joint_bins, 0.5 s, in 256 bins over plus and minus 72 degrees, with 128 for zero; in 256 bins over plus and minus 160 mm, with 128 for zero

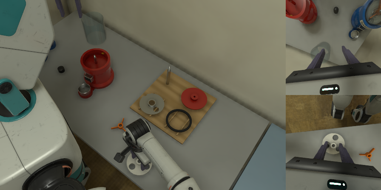R joints 74 44 -99 128 -112 82 -93, 312 -149 26, 0 0 -100, 0 100 0, 48. L joints 100 74 -96 70 -88 95 -136, 451 573 186, 0 -1 -100, -74 67 0, 74. Torso joints 358. Base. Camera 116 -437 996, 33 45 -83, 80 -60 0

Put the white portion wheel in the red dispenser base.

127 128 128 128 127 128 128 16 128 128 128 128 128 128 128 67 128 128 128 128
